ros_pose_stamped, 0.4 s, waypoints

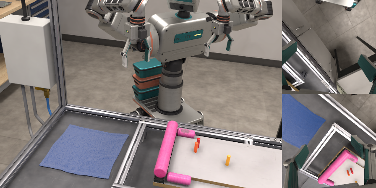R 434 -531 1199, 0 0 -100, -5 100 0, 106. L 418 -15 1130, 0 0 -100, 0 100 0, 144. Camera 1588 -1242 1831, -72 47 -51, 52 85 4
right_pose: {position: {x: 0.4336, y: -0.5311, z: 1.1989}, orientation: {x: -0.025, y: 1.000, z: -0.001, w: 0.000}}
right_gripper: {position: 0.1064}
left_pose: {position: {x: 0.4184, y: -0.0150, z: 1.1303}, orientation: {x: 0.000, y: -1.000, z: 0.001, w: 0.000}}
left_gripper: {position: 0.1440}

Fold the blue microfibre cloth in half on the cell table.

right_pose: {position: {x: 0.4181, y: -0.5563, z: 1.0600}, orientation: {x: -0.277, y: 0.961, z: -0.001, w: 0.001}}
right_gripper: {position: 0.0676}
left_pose: {position: {x: 0.4185, y: -0.0156, z: 1.1302}, orientation: {x: 0.000, y: -1.000, z: 0.000, w: 0.000}}
